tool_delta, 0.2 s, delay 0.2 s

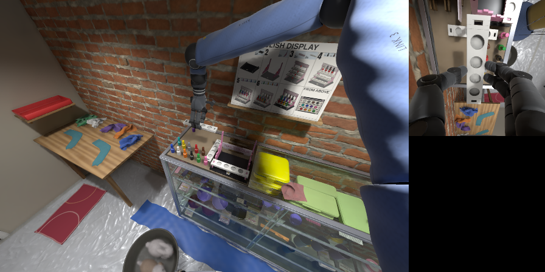R -27 455 644, -1 100 -2, -42 -2 -91, 35, tips 0 -32 176, 15 26 178, -15 26 178. Base. Head 0 40. Camera 1768, 0 65 76, 100 0 0

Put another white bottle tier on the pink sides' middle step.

R566566491499501500485t500508497i500495498m500495499 B500500500 E501500
